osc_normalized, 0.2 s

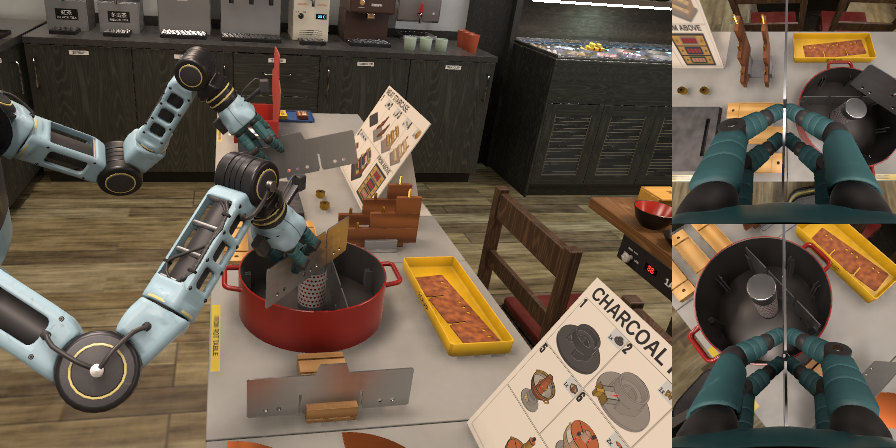R 576 -137 185, 45 36 -81, 64 -77 2, 0, tips 19 -4 130, 19 7 130, -19 6 131, -19 -5 130. L 603 166 266, 66 -11 -74, -17 -99 0, 0, tips 19 6 130, 19 -5 130, -19 -5 130, -19 6 130. Base. Camera 328 -957 668, 32 84 -44, 94 -33 7

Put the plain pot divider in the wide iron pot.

[0.018, 0.080, 0.000, -0.007, -0.011, 0.214, 1.00, 0.000, 0.000, 0.000, 0.000, 0.000, 0.000, 0.000, 0.000, 0.000, 0.000, 0.000, 0.000, 0.000, 0.000, 0.000, 0.000, 0.000, 0.000, 1.00, 0.000, 0.000, 0.000, 0.000, 0.000, 0.000, 0.000, 0.000, 0.000, 0.000, 0.000, 0.000, 0.000, 0.000, 0.000]
